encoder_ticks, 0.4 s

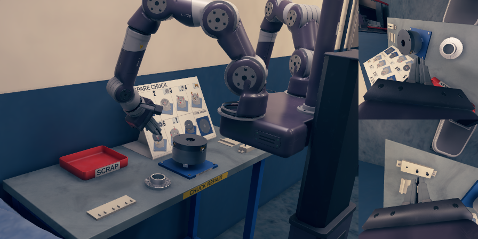R joints 29 26 44 99 1 12 -58, 340 -342 118, 0 0 -100, -47 88 0, 8. L joints 30 31 36 95 50 54 -72, 374 207 191, 2 -71 -71, -2 71 -71, 4. Torso joints 873. Base. Camera -486 1050 616, 64 -71 -30, -73 -68 7
2378,2344,2547,3171,2058,2180,1391,8,2386,2405,2462,3133,2618,2666,1230,4,873,0,0,2048

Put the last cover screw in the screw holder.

2449,2437,2542,3083,2037,2178,1601,0,2386,2406,2461,3133,2618,2667,1231,0,873,0,0,2048
